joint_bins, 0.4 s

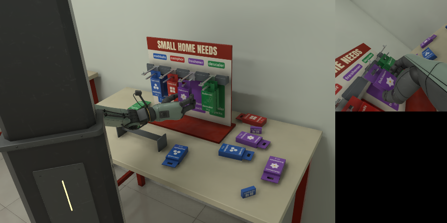R joints 50 -6 65 49 42 51, 336 -447 933, 73 -68 0, -68 -73 -1, 52, tips 20 19 149, 31 90 150, 8 90 150, -13 52 68. Torso joints 818. Base. Camera -857 -204 1522, 87 -12 -47, -18 -98 -9

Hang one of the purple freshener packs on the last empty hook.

128 133 123 128 128 128 83 128 128 128 128 128 128 128 128 128 128 128 128 128 128 128 128
